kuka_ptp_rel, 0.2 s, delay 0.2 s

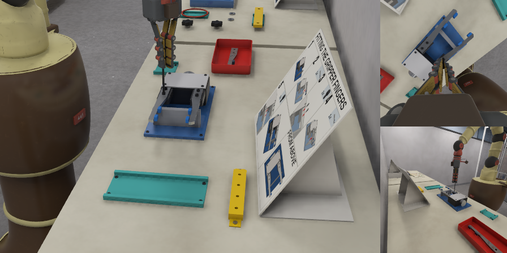R joints -5 -4 34 109 0 40 32, 465 38 170, 0 0 -100, -47 -88 0, 4. Torso joints 254. Base. Camera 984 -1097 691, -32 80 -50, 93 36 -1

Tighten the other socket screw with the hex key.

PTP_REL {A1 0.19, A2 0.34, A3 -0.11, A4 -0.31, A5 0.22, A6 0.41, A7 1.27}
GRIP(0.3)
